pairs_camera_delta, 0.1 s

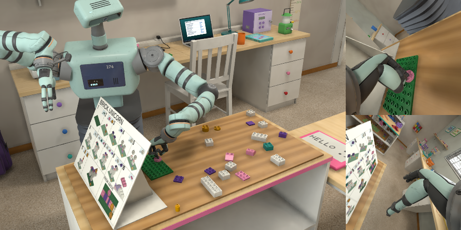R -408 -43 1159, 4 91 42, 14 41 -90, 81, tips 13 -10 103, 18 89 104, 3 89 105. L -61 171 1377, 3 90 44, 96 10 -26, 0, tips 18 -37 67, 15 -40 104, 5 -37 62. Base. Camera 797, -4 -89 -45

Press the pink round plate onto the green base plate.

R: position x=+0 y=+0 z=+0 thumb thumb_x=+0 thumb_y=+0 thumb_z=+0 | L: position x=+1 y=+9 z=+5 rotation rx=+0.1 ry=+0.1 rz=-0.1 thumb thumb_x=+0 thumb_y=+0 thumb_z=+0 index index_x=+0 index_y=-1 index_z=+1 middle middle_x=+0 middle_y=+0 middle_z=+0 | base forward=+0 left=+0 turn_left=+0.0
